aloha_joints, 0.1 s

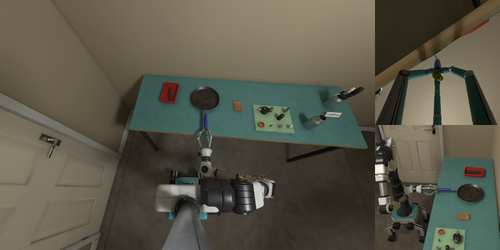R joints 7 45 -76 111 -79 -76 85, 455 -136 900, 100 -3 0, 1 46 89, 12, tips 0 -11 199, 11 6 199, -12 6 199. Torso joints 402. Base. Camera 46 -7 1904, 41 1 -91, 1 -100 0
[0.114, 0.787, -1.319, 1.931, -1.379, -1.325, 1.475, 0.07, 0.000, -0.011, 0.199, 0.011, 0.006, 0.199, -0.012, 0.006, 0.199, 0.402, 0.000, 0.000, 0.000]

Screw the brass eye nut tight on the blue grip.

[0.085, 0.785, -1.279, 1.931, -1.394, -1.293, 2.113, 0.00, 0.000, -0.002, 0.195, -0.004, 0.003, 0.194, 0.002, -0.005, 0.193, 0.402, 0.000, 0.000, 0.000]
